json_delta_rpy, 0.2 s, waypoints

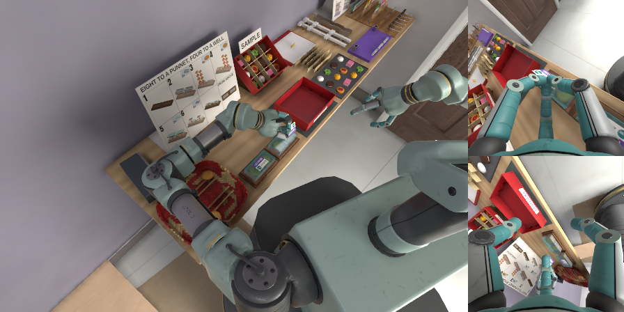R 389 -400 204, 45 15 -88, -72 65 -25, 89, tips 0 -53 147, 45 26 147, -46 26 146. L 462 -136 152, -5 -81 -58, -99 11 -8, 0, tips 0 8 145, 5 -3 144, -6 -3 145. Base. Camera 31 299 873, 47 -25 -85, -41 -91 5

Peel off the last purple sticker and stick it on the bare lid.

{"right": {"position": {"x": 0.2, "y": -0.9, "z": -0.7}, "rotation": {"roll": 0.3, "pitch": 0.0, "yaw": 0.0}, "thumb": {"thumb_x": 0.0, "thumb_y": -0.2, "thumb_z": 0.0}, "index": {"index_x": 0.3, "index_y": 0.3, "index_z": 0.0}, "middle": {"middle_x": -0.7, "middle_y": 0.3, "middle_z": 0.7}}, "left": {"position": {"x": 1.8, "y": -0.8, "z": -6.0}, "rotation": {"roll": 0.2, "pitch": 0.0, "yaw": 0.0}, "thumb": {"thumb_x": 1.0, "thumb_y": -5.9, "thumb_z": -3.2}, "index": {"index_x": -6.7, "index_y": 4.8, "index_z": -4.4}, "middle": {"middle_x": 6.0, "middle_y": 4.6, "middle_z": -3.9}}, "base": {"forward": 0.2, "left": -0.6, "turn_left": 0.0}}
